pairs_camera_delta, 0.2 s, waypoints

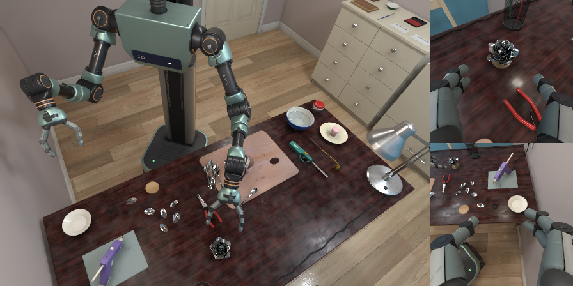R -542 15 957, 32 92 23, -85 38 -35, 80, tips 0 -49 146, 12 48 147, -12 48 147. L 39 318 1032, -16 98 6, -98 -17 5, 112, tips 0 65 146, 12 -64 147, -12 -64 147. Camera 1830, 7 -60 -80

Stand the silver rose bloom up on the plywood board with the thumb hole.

R: position x=+0 y=+0 z=+0 rotation rx=+0.0 ry=+0.0 rz=+0.0 grip=+1 thumb thumb_x=+0 thumb_y=-1 thumb_z=+0 index index_x=+0 index_y=+0 index_z=+1 middle middle_x=+0 middle_y=+0 middle_z=+0 | L: position x=-3 y=+15 z=-8 rotation rx=+0.0 ry=+0.0 rz=+0.1 grip=-8 thumb thumb_x=+0 thumb_y=-6 thumb_z=+1 index index_x=+0 index_y=+3 index_z=+1 middle middle_x=+0 middle_y=+3 middle_z=+1
